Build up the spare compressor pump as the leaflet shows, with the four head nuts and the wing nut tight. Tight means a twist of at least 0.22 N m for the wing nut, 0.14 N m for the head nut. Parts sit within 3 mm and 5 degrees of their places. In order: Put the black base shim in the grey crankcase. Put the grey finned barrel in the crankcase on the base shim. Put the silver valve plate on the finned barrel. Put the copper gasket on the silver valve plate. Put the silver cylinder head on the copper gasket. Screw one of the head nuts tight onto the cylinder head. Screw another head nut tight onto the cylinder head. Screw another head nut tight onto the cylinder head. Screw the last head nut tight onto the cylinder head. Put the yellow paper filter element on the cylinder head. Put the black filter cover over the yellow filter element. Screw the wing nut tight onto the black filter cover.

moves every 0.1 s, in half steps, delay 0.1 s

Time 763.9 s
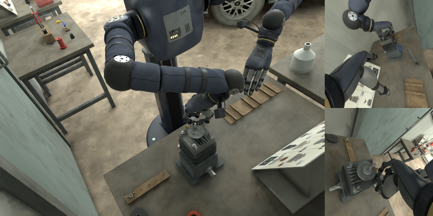C548 R505676383500600500404500528001t515535606i521557609m507545570r490541562l478541556e457605376 L555666416486598487550518585096t515514622i521391623m504391624r487391621l472393600e621624507

hold
Rt502499499i500502499
Rt502497499i500505499
Rt500497500
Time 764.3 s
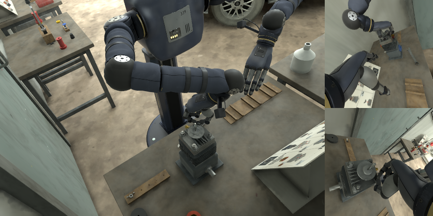C548 R505676383500600499404500528002t518534606i518558609m507545569r490541562l478541556e457605376 L555666416486598487550518585096t515514622i521391623m504391624r487391621l472393600e621624507

Rt496499500i504502500
Rt491501500i507499500
Rt489502500i509496500
Rt493503501i506496500
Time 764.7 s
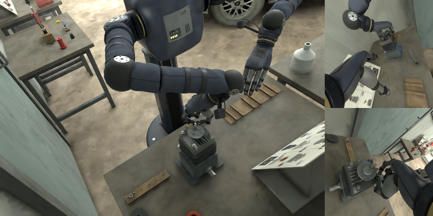C548 R505677382500600500404500528006t514532605i523562608m507545569r490541562l478541556e457605376 L555666416486598487550518585096t515514622i521391623m504391624r487391621l472393600e621624507

Rt498504500i501495499
Rt504506499i497493498
Rt505507498i495492498
Rt505505499
